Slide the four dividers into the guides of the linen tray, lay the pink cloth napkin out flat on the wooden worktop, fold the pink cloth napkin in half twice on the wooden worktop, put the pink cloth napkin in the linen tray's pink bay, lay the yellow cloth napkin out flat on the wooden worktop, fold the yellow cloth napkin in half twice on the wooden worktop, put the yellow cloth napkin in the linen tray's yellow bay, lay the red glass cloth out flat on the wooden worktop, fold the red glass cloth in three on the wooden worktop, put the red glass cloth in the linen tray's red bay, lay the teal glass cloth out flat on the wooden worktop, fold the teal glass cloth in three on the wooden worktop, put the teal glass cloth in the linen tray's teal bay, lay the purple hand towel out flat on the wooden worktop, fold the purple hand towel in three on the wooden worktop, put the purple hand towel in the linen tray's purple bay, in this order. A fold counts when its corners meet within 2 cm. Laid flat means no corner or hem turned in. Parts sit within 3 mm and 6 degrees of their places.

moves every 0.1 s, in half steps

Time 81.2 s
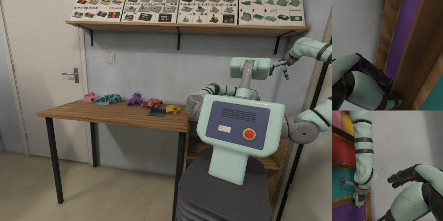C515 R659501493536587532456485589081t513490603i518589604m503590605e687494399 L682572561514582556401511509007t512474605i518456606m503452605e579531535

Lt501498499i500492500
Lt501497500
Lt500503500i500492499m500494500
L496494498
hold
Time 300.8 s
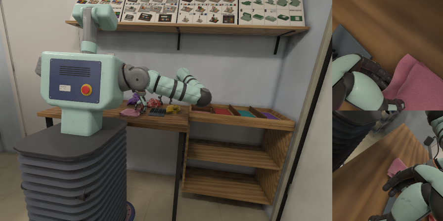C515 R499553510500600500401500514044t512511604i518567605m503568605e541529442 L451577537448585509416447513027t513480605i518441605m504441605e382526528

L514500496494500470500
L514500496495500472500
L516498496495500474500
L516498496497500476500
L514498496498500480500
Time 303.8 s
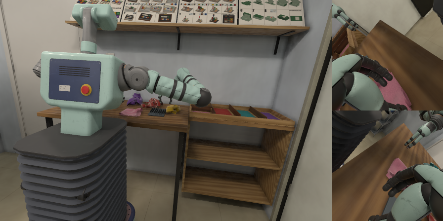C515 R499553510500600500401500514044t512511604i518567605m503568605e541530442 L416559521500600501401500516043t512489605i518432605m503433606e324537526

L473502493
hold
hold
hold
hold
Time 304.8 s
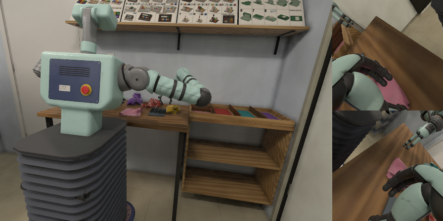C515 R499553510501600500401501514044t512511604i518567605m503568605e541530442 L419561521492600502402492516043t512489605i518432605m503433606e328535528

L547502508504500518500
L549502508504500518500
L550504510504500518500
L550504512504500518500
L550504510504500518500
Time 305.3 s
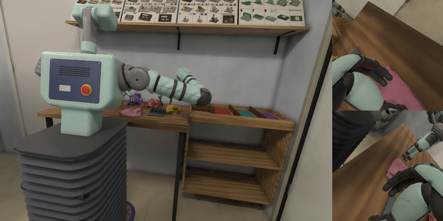C515 R499553510501600500401501514044t512511604i518567605m503568605e541529442 L433563525474596505405473516043t512489605i518432605m503433606e348527534

L547506508504500516500e575486501
L545512507504500514500
L543518507503500512500
L537524506
L531530502
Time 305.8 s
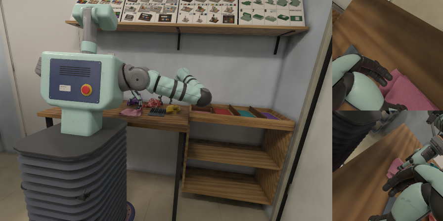C515 R499553510501600500401501514044t512511604i518567605m503568605e541529442 L445568527463593506409463515043t512489605i518432605m503433606e366525533

L522536501
L516536502
L510532501500500500500
L504526498
L500514498
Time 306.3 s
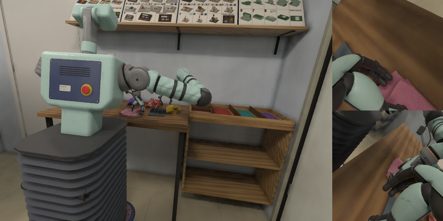C515 R499553510501600500401501514044t512511604i518567605m503568605e541529442 L448578528463593506409462515043t512489605i518432605m503433606e371531531

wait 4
L498498498
hold
hold
L498498498
hold
hold
L498498498
hold
hold
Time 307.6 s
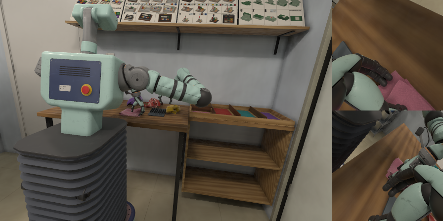C515 R499553510501600500401501514044t512511604i518567605m503568605e541529442 L448578528463593506409463515043t512489605i518432605m503433606e371531530

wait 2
L494498499
L490498499
L490498499
L492498499
L492498499
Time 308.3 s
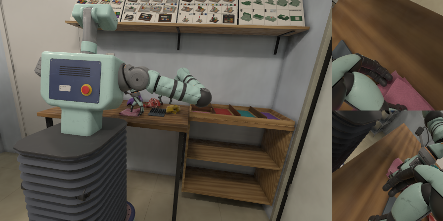C515 R499553510501600500401501514044t512511604i518567605m503568605e541529442 L447579528463593506408463515043t512489605i518432605m503433606e369532531

L490498499
L490498499
L492498499
hold
hold
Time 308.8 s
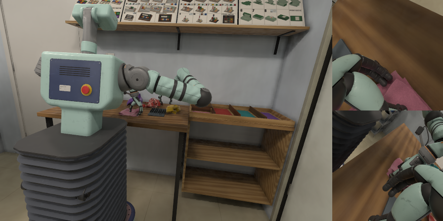C515 R499553510501600500401501514044t512511604i518567605m503568605e541529442 L445579528463593506408463515043t512489605i518432605m503433605e367532531

hold
hold
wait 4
L498496500
R494496501 L498482500m500499500
R490496503 L500468498
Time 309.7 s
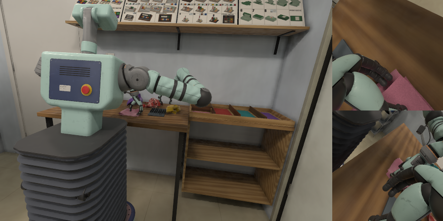C515 R498553510501600500401501514044t512511604i518567605m503568605e541529442 L445576528463593506408463515044t512489605i518432605m503432605e367531531

R487496506 L498460496
R481498506 L492460497
R471502508500500504500 L480466500499500494500m500501500
R461506511501500508500 L468476504499502488500
R453508514501500510500e487536526 L459486507496504484500
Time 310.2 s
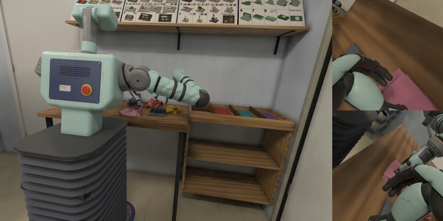C515 R491554513497600500401497514044t512511604i518567605m503568605e540532447 L441568529469595506407469517044t512489605i518432605m503432605e362527534

R447508514503500510500e483540528 L453494508496502484500
R447510512503500510500e483538526 L452496506496502486500
R447510512501500510500e481536526 L454496505496502486500
R447510512501500510500 L453496508496502484500
R447510512503500510500 L451496508498504484500
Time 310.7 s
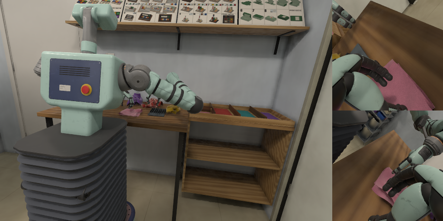C515 R477558517488599501402488514044t512511604i518567605m503568605e535541454 L429568531484599504403484519043t512489605i518432605m503433605e344533532

R447512512503502510500 L449498508498504486500
R447510514501502512500 L451498508496502486500
R449512514501500512500 L452500506496502486500
R451512514503500510500 L452502506496502486500e446528472
R451514512503500510500 L456504505497502488500
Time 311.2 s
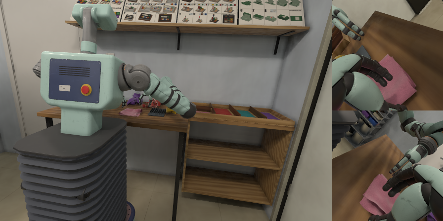C515 R462562522478598503404478514044t512511604i518567605m503568605e528551460 L416569533498600501402498522043t512489605i518432605m503433605e327539526

R453518512501500512500 L462506505497502492500
R457522513501500512500e461544511 L468508504500502496500
R459526513503500512500 L474512503
R459528513503500512500 L478516501
R461530511503502512500 L480518500
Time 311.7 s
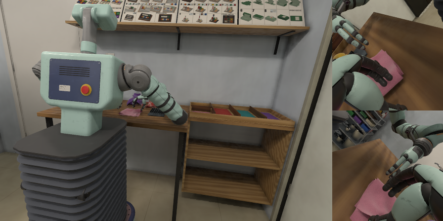C515 R450569526467594504407467513044t512511604i518567605m503568605e518562463 L408573534501600501403501523043t512489605i518432605m503433605e319542521

R467532510503502510500 L484524502
R475530507501500506500 L490528501
R484530504 L496528498
R490526501 L500526498
R496514498 L500514498
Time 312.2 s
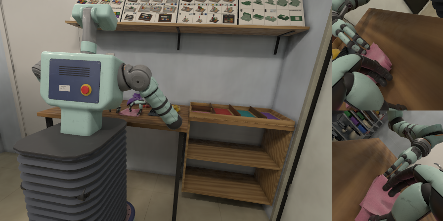C515 R445578528463593505408463514044t512511604i518567605m503568605e512568462 L407580535501600501403500523043t512489605i518432605m503433605e317547517

L500502498
R500496498
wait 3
L500498498
L502498498
hold
hold
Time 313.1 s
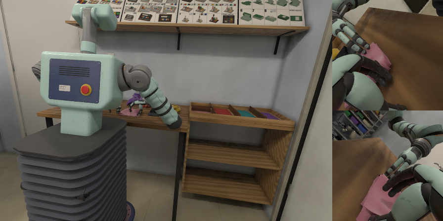C515 R445578527464593505408463514044t512511604i518567605m503568605e511568462 L407581535501600501403500523043t512489605i518432605m503433605e317547517

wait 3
R500498498
hold
hold
R498500500
hold
R500498498
hold
Rt501499500
hold
hold
R498498498
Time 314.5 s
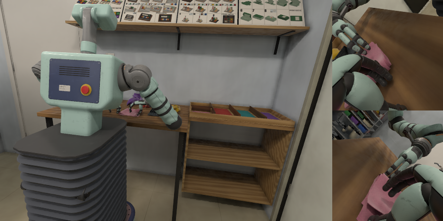C515 R445579528464593505408463514044t513511604i518567605m503568605e511568462 L407581535501600501403500523043t512489605i518432605m503433605e317547517

R496498498 L502498498
R494498499
R492498499t500500501 L502498498
R492498499 L502498498
R492498499 L502498498
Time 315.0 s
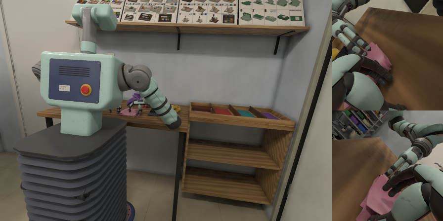C515 R444579528464593505408463514044t513511605i518567605m503568605e511569462 L408581535501600501403500523043t512489605i518432605m503433605e318547517

R492498499 L502498498
R492498499 L502498498
R494500499 L502498500
R494498499 L504498500
R494498499t500499499 L502500498
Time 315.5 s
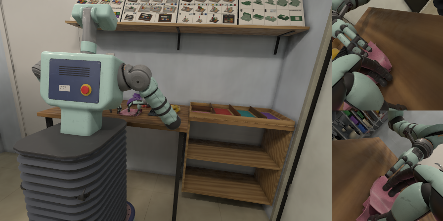C515 R442578528464593505408463514044t513511605i518567605m503568605e510569463 L408581535501600501403500523043t512489605i518432605m503433605e319547518

hold
hold
hold
R502498500
R506498499 Lm500499500
R508498497 L500498498
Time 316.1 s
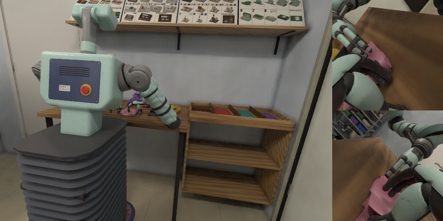C515 R442579528464593505408463514044t513511604i518567605m503568605e510569463 L408581535501600501403500523043t512489605i518432605m503433605e319548518

R508498497
R508498497 Lt501501500
R508498497
R508498497t500500501
R508498497
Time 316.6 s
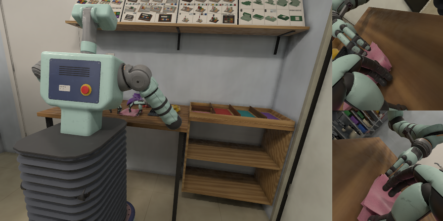C515 R444579528464593505408463514044t513511604i518567605m503568605e511568462 L408581535501600501403500523044t513489605i518432605m503432605e319548518

R506498497
hold
Rt500498500
Lt499500500
Rt499497500
hold
Rt499496500
R502494498 L498492498
R504484498 L498480498
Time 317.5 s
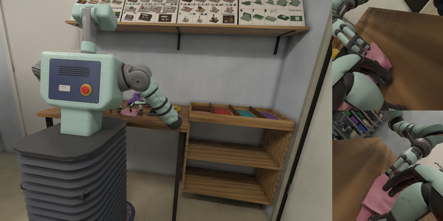C515 R445578528464593505408463514044t512511605i518567605m503568605e512568462 L408581535501600501403500523045t512489605i518432605m503432605e319547518

R506474497t500499500 L496470498
R512470497t500501500 L492464499
R520472496500500498500t501500500i500502500m500502500 L487462495500498500500
R526476497499500492500 L485464492500496500500
R532480496499500488500t500497500i500504500m500504500 L484468488498496500500
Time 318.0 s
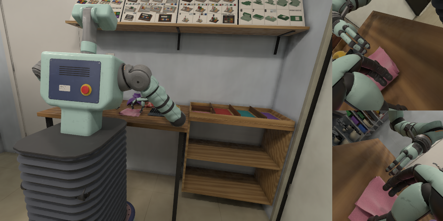C515 R450572527466594505407466514047t513510605i518569605m503569605e517563463 L406572534501600501402500522045t512489605i518432605m503432605e316542519

R538484495498500486500 L482472486498496500500
R542488497498500486500t500496500i500504500m500504500 L482472486500496500500
R542488497498500486500 L484474486500494500500
R542486497498498486500t500496500i500504500m500504500e521474504 L484474488
R540486499498498486500 L484474488498496500500
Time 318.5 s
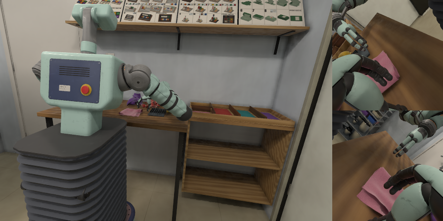C515 R462569527479598503403478514056t513505605i518574605m503574605e525555463 L401565531501600501401500517045t512489605i518432605m503432605e310537518

R536488500499500488500t500497500 L485476490498496500500
R530488496499500490500 L489480489500496500500
R520490498499500494500 L493486491
L496492497
R502498498
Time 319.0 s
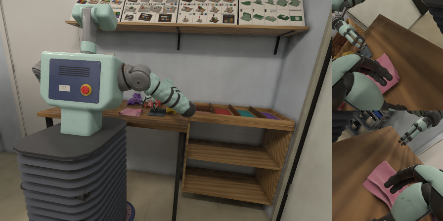C515 R469567527486599502402485514061t513502605i518576605m503576605e528550463 L399561529501600500401500514045t512489605i518432605m503432605e307533518

hold
hold
R507492493500500498500i500499500m500499500 L516496498500500504500t500499500i500501500m500501500
R517488488500500496500t500505500i499496500m500498500 L536494500501500510500t500498500i500502500m500502500
R524486485t500499500i499500500m501500500 L551492502502502514500t501495500i500503500
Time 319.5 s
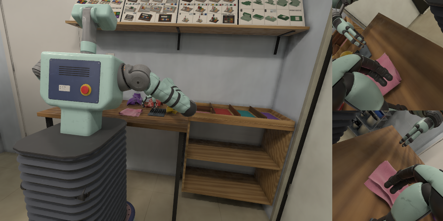C515 R470566526487599502402487514060t513502605i518575605m503575605e530548461 L401561529498600500401498515044t512489605i518433605m503432605e312532522

R528484481500500496500t500504500i500497500m500498500 L559490503504502516500t500498500i500502500m500502500e578486547
R530482478t500500499i500501500m500499500 L565488502504502518500t500497500i500503500
R532480478500500496500t500502500i500498500 L565488502504502518500t500499500i500501500m500502500
R534480478499500494500t500508500i500494500m500496500 L565488502504502518500t500496500i500503500
R534480478t500502500i500499500m500499500 L566488500504502518500t500499500i500501500m500502500
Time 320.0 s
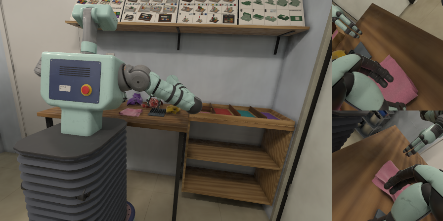C515 R480562520491600502401491514053t513507605i517571605m503573605e535542455 L420559531480598503404479516036t513485605i518436605m503435605e335525533

R532480478498500496500t500507500i500497500m500497500 L565490502504502518500
R534480478497500494500t500499500i500501500m500499500e512480480 L563494506504502518500t500499500i500501500m500502500
R536478478499500494500 L561502509505502522500t500499500
R538478477499500494500t500499500i501500500 L559508509507502525500i500502500m500502500
R539478475499500494500i500499500m500499500 L559512509507502527500t500495499i500503499
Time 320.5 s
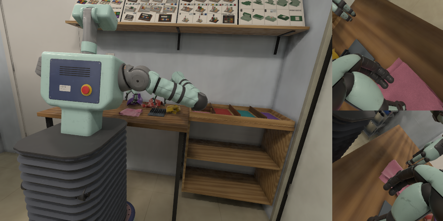C515 R490557514495600501401495515049t513509605i518570605m503571605e539535448 L437559533459591508411458517033t513483605i518438605m503438605e362515536

R539476473499500494500t500501500i500498500m500497500 L558514509507500527500t500498500i500502500m500502500
R535476476497500494500t500503500i500498500m500498500 L556516511507500527500t500496500i500503500
R534478478497500494500t500501500m500498500 L554520510507502525500t499500500i500500501
R528482483t500503500i500497500 L545528509507502521500t500501500m500501500
R518488486500500498500t500500499i500499500 L535536506504502516500t500501500i500499500
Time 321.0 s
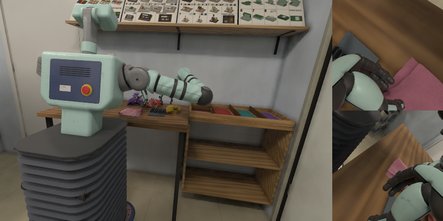C515 R501552509500600500401500515044t513511605i518568605m503568605e541527440 L452565536437576512425436515028t513480604i518440606m503440605e391512526

R511492491 L523544503e552516462
R505494495t500499500 L514548500e529514474
R500494496500500498500 L504544500e516512486
L498538498502500498500e509512493
L496520498e505506495
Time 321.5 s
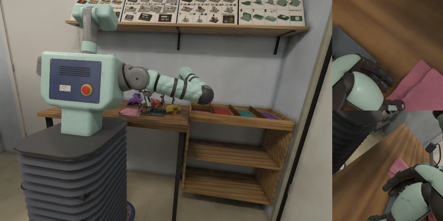C515 R503551507501600500401501515044t513511605i518567605m503568605e542526438 L456577537434574513427433515028t513481605i518440605m503440605e399515520

hold
hold
Lm500499500
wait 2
L496498498
R496496498 L494498499
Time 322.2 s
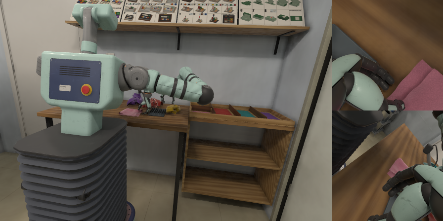C515 R503551507501600500401501515044t513511605i518567605m503568605e542526438 L456578537435575513427433514028t513481605i518440605m503441605e398515520

Lm500498501
hold
hold
L496498498500500496500
L494498499499500492500
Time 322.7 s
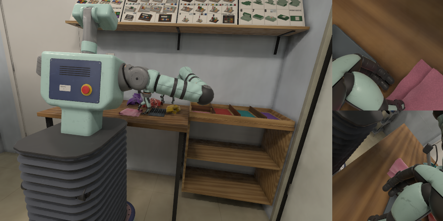C515 R503551507501600500401501515044t513511605i518567605m503568605e542526439 L456578537436576513425435515028t513481605i518440605m504441605e397515521

L492498499497500488500
L490498499496500484500
R498498498 L490498499496500482500m500499500
L490498499496500482500
L490498499498500486500m500501500
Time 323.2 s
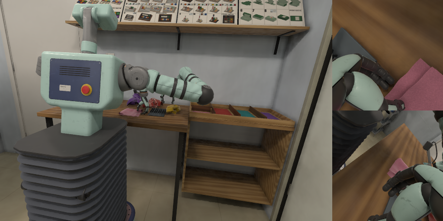C515 R502551507501600500401501515044t513511605i518567605m503568605e542526439 L454579537449585511417447517029t513481605i518440605m504439606e387516527

L490498499499500490500
L488498499
L486496502
R498496498 L488494501500500502500
L488494499501500506500
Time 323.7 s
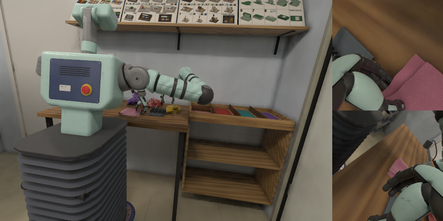C515 R502551507501600500401501515044t513511605i518567605m503568605e542526439 L451579538450586511416449517028t513481605i518440605m504440606e383516529

L488494499501500508500
L490494499501500508500
L490494499501500506500
L490494499500500504500
L494494499
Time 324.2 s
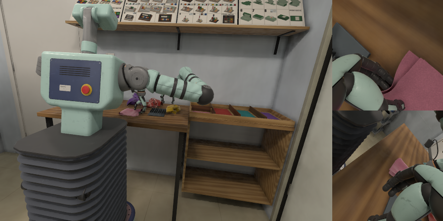C515 R502551507501600500401501515044t513511605i518567605m503568605e542526439 L449578538446583511419444517028t513481605i518440605m504440606e383515529

hold
hold
L496496497
L494496497502500502500
L490496499
L490496499500500502500
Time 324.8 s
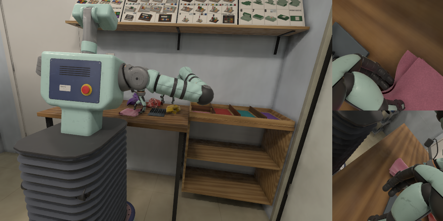C515 R503551507501600500401501515044t513511605i518567605m503568605e542526439 L448578538445583512419444516028t513481605i518440605m504440606e383514530

L488496499
L488496499500498502500
L488496499
L488496499502500502500
L490496499
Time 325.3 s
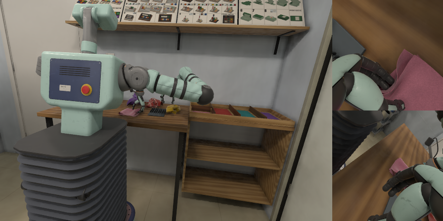C515 R502551507501600500401501515044t513511605i518567605m503568605e542526439 L445577538443582512420442515028t513481605i518440605m504440606e381514531

L492496499500500502500
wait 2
L498496498
hold
Li500501500m500501500
L498498498t500495499i500504499m500503499
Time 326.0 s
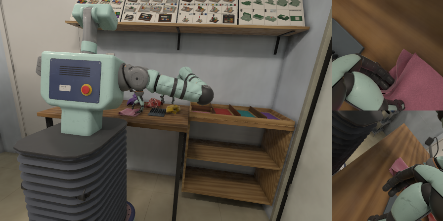C515 R502551507501600500401501515044t513511605i518567605m503568605e542526439 L445577539443581512420441515028t513481605i518440605m504440606e381513531

Lt500498500i500503500
L498500498t500496500i500504500m500505500
L500500498i500501500m500501500
Lt500499500i500502500m500501500
L498498498m500501500
